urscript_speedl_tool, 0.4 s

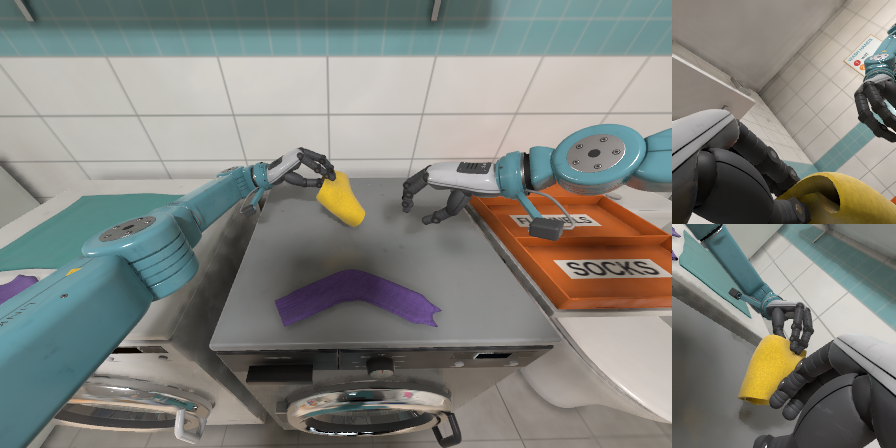R 156 255 338, -26 92 28, -78 -37 51, 26, tips 15 26 124, 21 67 125, 4 68 125. L -18 255 468, 91 41 5, -40 91 -1, 5, tips 15 -34 125, 22 -54 127, 8 -54 127. Base. Head 0 40. Camera 394, 0 65 76, 100 0 0

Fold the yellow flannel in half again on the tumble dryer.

speedl(in_tool([0.000, 0.000, 0.000, 0.00, 0.00, 0.00]), a=5) # right
rq_move(185) # right
set_thumb([0.000, 0.000, 0.000]) # right
set_index([0.000, 0.000, 0.000]) # right
set_middle([0.000, 0.000, 0.000]) # right
speedl(in_tool([0.000, 0.000, 0.000, 0.00, 0.00, 0.00]), a=5) # left
rq_move(255) # left
set_thumb([0.000, 0.000, 0.000]) # left
set_index([0.000, 0.000, 0.000]) # left
set_middle([0.000, 0.000, 0.000]) # left
set_base([0.000, 0.000, 0.000])
set_head([0.00, 0.00])
